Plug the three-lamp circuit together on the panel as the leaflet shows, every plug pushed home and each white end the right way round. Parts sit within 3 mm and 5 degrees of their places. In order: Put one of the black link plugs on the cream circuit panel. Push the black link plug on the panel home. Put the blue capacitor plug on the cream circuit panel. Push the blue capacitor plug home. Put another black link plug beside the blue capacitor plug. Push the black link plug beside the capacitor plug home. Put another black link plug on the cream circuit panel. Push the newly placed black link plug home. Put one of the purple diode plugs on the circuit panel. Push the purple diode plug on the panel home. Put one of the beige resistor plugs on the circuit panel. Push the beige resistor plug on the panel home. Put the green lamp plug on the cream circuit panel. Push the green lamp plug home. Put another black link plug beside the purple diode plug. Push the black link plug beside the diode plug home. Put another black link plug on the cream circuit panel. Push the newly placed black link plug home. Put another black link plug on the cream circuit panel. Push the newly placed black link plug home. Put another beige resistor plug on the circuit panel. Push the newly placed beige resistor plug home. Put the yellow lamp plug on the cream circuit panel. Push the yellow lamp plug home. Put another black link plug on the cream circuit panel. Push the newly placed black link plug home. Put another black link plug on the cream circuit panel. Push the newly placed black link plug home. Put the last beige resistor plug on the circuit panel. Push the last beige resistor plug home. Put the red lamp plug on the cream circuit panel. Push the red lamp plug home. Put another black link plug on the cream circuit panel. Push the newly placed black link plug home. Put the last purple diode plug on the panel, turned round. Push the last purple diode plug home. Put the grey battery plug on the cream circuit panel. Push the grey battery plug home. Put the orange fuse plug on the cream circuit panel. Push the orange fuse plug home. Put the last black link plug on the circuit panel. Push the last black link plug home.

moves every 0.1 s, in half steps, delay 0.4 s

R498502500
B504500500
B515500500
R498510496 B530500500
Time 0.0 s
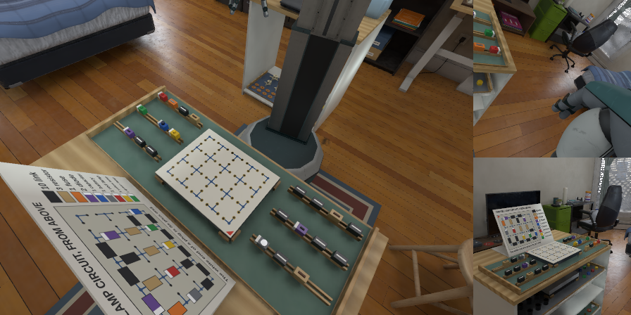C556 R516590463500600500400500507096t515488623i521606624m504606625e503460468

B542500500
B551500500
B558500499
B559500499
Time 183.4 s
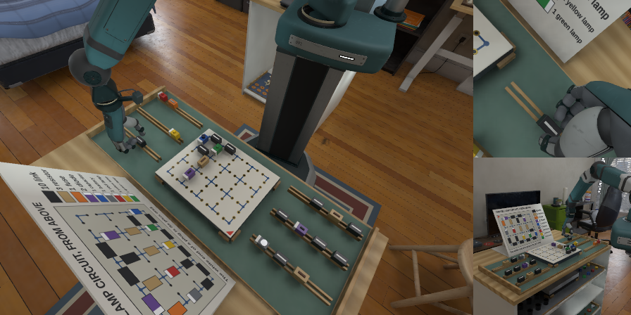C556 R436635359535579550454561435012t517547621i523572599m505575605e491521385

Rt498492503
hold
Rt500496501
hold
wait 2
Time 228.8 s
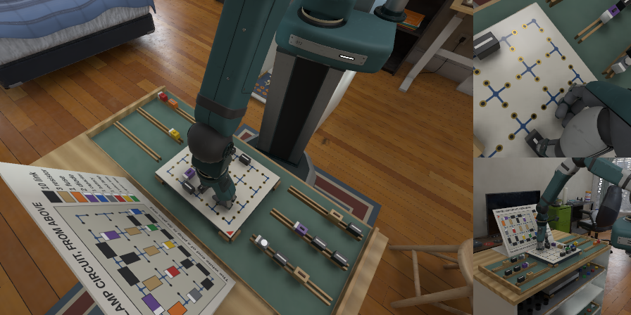C556 R489634316448580531568560458023t515540624i523577599m505578604e524508356

R500514502t502505499
R500512502
R502504500
R502496500
R500488500
R500482500t499502499
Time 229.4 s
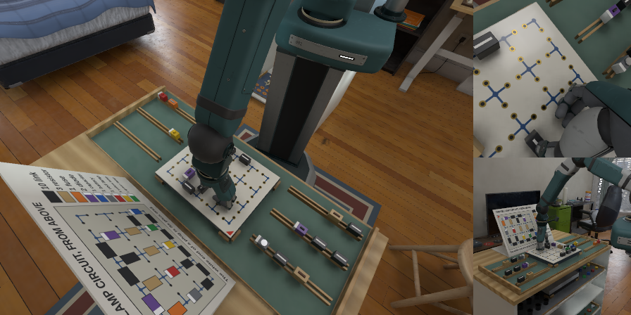C556 R489634316448580531568560458023t515539624i523577599m505578604e524508356

R500482500
R502482500500502500500t498501500
R504488500500504500500
R508494499500506500500
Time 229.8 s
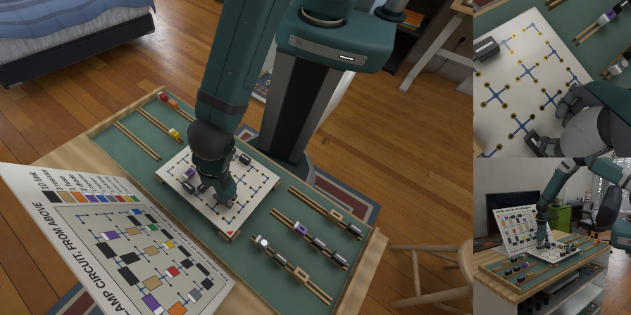C556 R489630316448580531568560458019t517544622i523577599m505578604e525505357

R514500496500508500500
R520506496500510500500
R528510495500514500500
R535510494500518500500
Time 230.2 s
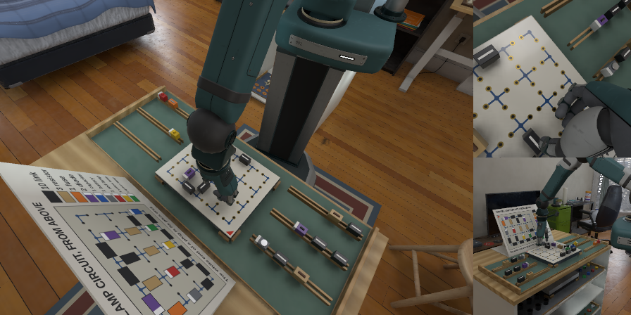C556 R490626316449580533567560456018t515545622i523577599m505578604e526502358

R541510493500522500500
R545508492500524500500
R551508490500528500500
R557508489500530500500
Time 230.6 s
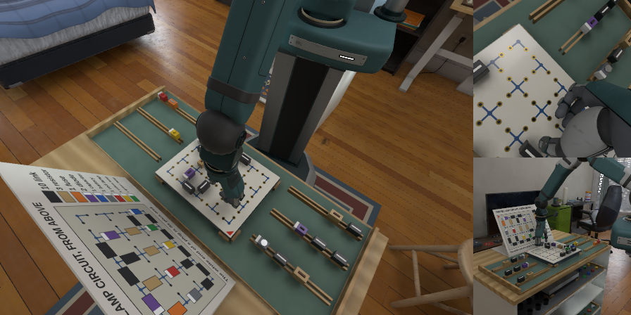C556 R496626315453580538562560450018t515545622i523577599m505578604e529501357

R559508491500532500500
R559508491500532500500
R559508491500532500500
R559506491500534500500
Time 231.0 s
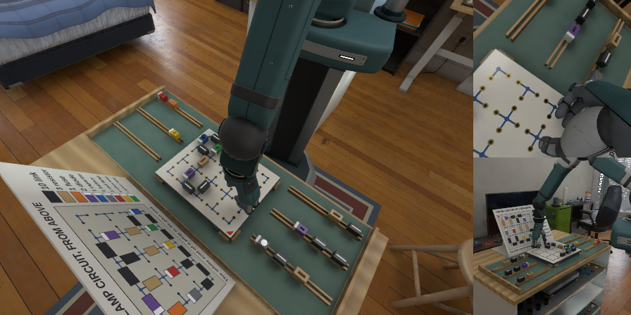C556 R508626313462580547550560438018t515545622i523577599m505578604e534500355

R559506491500534500500
R561508490500534500500
R560508493500532500500
R560506493500532500500
